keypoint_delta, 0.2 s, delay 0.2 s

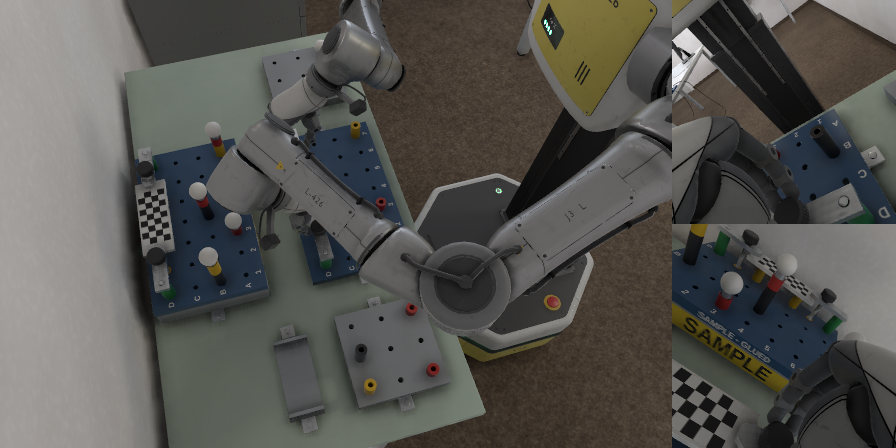R -80 858 615, 0 100 -2, -97 0 -23, 24, tips 15 29 135, 26 70 136, 7 68 135, -11 46 60. L -32 859 442, 0 100 2, -90 1 -43, 24, tips 15 -29 135, 26 -70 135, 7 -69 135, -11 -46 60. Base. Camera 946, 0 89 46, 100 0 0

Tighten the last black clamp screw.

R502501496486500533511500475t500497499i500504500m500504499r500500500 L501500500517500470480500523t500503499i500495500m500496499r500500500 B500500500
